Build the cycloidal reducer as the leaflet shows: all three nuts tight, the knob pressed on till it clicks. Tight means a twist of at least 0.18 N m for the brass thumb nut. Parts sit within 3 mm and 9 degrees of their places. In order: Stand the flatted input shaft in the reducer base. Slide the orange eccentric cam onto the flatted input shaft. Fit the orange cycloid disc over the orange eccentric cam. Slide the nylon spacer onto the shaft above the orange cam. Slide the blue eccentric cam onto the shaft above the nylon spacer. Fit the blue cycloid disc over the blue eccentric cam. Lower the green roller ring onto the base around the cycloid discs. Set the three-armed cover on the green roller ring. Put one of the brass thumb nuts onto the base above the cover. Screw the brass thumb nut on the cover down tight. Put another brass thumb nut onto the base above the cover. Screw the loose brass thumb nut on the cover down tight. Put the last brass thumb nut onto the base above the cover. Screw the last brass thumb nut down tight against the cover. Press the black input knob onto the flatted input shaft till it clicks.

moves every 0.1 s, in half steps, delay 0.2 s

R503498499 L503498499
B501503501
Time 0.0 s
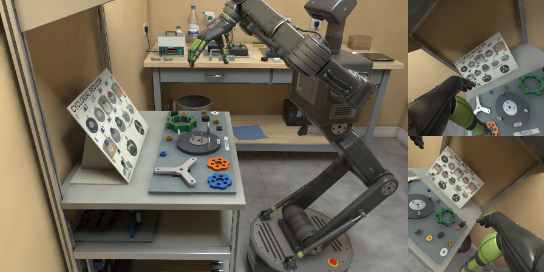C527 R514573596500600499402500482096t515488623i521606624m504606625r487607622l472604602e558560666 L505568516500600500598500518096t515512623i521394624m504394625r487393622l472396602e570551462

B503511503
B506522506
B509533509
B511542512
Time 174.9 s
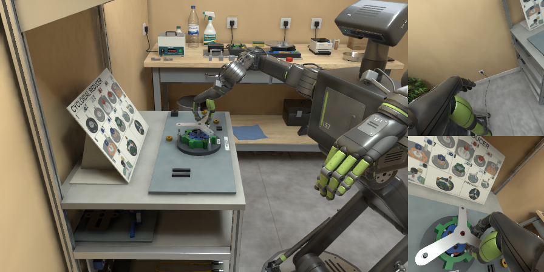C527 R500627528495600492410499544018t515526624i523560626m506559625r490543556l478542551e554585592 L569590377500600500594500534096t515512623i521394624m504394625r487393622l472396602e645580344

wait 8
R500500500
R500504500502502501500
R500506500
R502508501503502499500
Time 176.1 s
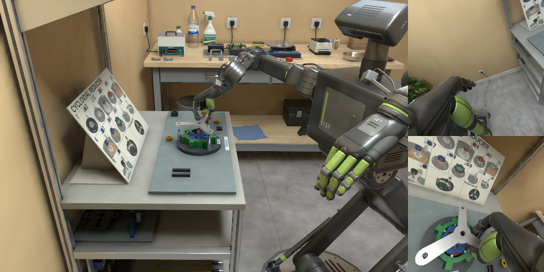C527 R500628528495600493411499545018t515526624i523560626m506559625r490543556l478542551e554585591 L570590377500600500594500534096t515512623i521394624m504394625r487393622l472396602e645580344

R502508501
R502508501
R502508501
R502508501
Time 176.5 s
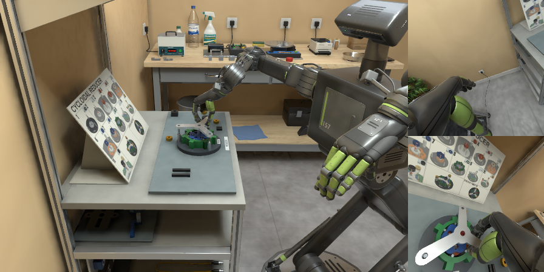C527 R500630528495600494411498546018t515526624i523560626m506559625r490543556l478542551e553585591 L569590377500600500594500534096t515512623i521394624m504394625r487393622l472396602e645580344

R500508500
R500508500
R500508500
R502508501
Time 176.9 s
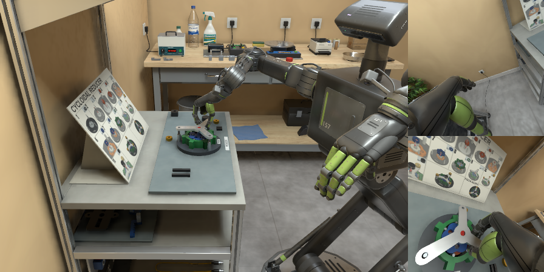C527 R500633528495600494411498546018t515526624i523560626m506559625r490543556l478542551e553586591 L569590377500600500594500534096t515512623i521394624m504394625r487393622l472396602e645580344

R502508501
R502508501
R502506501
R500506500
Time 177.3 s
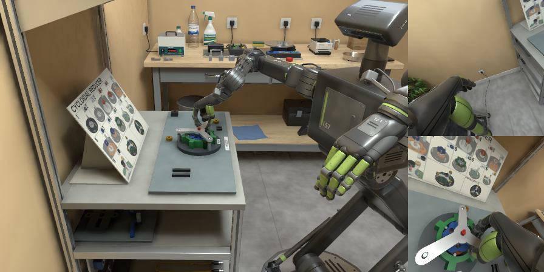C527 R500635529495600494411498546018t515526624i523560626m506559625r490543556l478542551e553586591 L569590377500600500594500534096t515512623i521394624m504394625r487393622l472396602e645580344

R500508500
R503508499
R500498500t502525492i498486494m500491496
R502498501
